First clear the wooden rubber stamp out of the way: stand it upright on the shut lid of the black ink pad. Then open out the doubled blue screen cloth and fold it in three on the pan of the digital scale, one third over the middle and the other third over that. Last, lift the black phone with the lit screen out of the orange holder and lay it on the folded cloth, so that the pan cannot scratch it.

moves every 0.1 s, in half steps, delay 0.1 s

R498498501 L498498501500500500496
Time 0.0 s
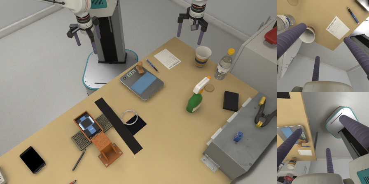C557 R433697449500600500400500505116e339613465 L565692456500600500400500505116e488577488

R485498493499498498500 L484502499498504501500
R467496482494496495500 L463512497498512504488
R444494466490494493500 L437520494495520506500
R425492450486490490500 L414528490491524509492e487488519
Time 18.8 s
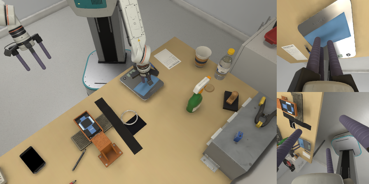C557 R378693410529591469405522476116e288631498 L507737418509599511413513453024e482594468

L498494497484526516500
L499494498488520511500
L497496500491514509500
hold
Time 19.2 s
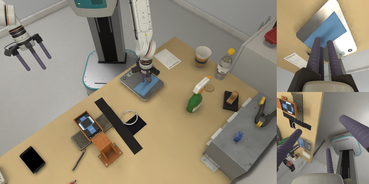C557 R378692410529591469405522476116e288631498 L506736418501600501406502466024e491591471

L501498502
hold
hold
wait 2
L502500503500494500505
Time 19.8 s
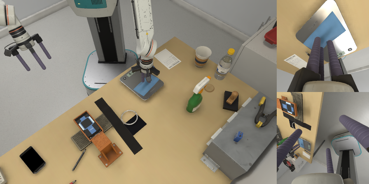C557 R378693410529591469405522476116e288631497 L506736418500600500405500467024e494590472

L505504507502486499513
L507506510503476498500
L507508510503470498509
L507508510502468496500
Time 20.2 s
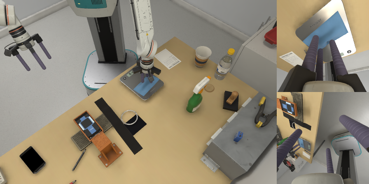C557 R378693410529591469405521476116e288631497 L507737419501600502412502452046e491591471

L510508510502468496508
L508508511503468498500
L507510510503468498507
L507508510503472498500
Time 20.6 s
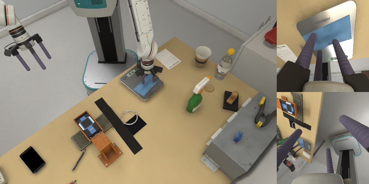C557 R378693410529591469405521476116e288631497 L509739421503600505425505434059e487593469

R501498502 L506508508503476498500
L505512507500484497500
L503514505500492497500
L502516503
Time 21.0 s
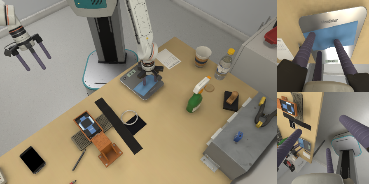C557 R378693410529591469405522476116e288631497 L510742422504600507437508423061e484596466

L501518502
L500512503
hold
hold
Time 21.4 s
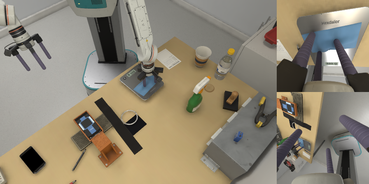C557 R378692410529591469405522476116e288631497 L510745422504600507437508423061e484597465

hold
L502502499500500497493
L504502495501500494484
L504502492
